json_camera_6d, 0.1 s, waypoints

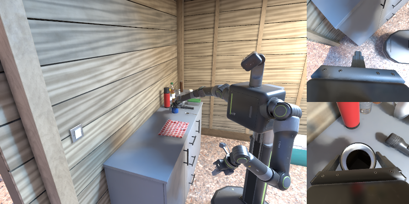R 254 74 2069, -17 49 85, 94 -17 28, 110. L 333 388 940, -36 68 63, 91 11 40, 0. Camera 830, -6 -94 -34
{"right": {"position": [0.254, 0.074, 2.069], "rotation": [-0.281, -0.855, 0.436, 0.945, -0.167, 0.282], "gripper": 0.110}, "left": {"position": [0.333, 0.388, 0.940], "rotation": [-0.208, -0.722, 0.660, 0.909, 0.107, 0.403], "gripper": 0.000}}

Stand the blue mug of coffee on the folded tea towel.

{"right": {"position": [0.255, 0.078, 2.069], "rotation": [-0.280, -0.856, 0.435, 0.945, -0.166, 0.282], "gripper": 0.110}, "left": {"position": [0.333, 0.388, 0.940], "rotation": [-0.207, -0.724, 0.658, 0.910, 0.105, 0.402], "gripper": 0.000}}
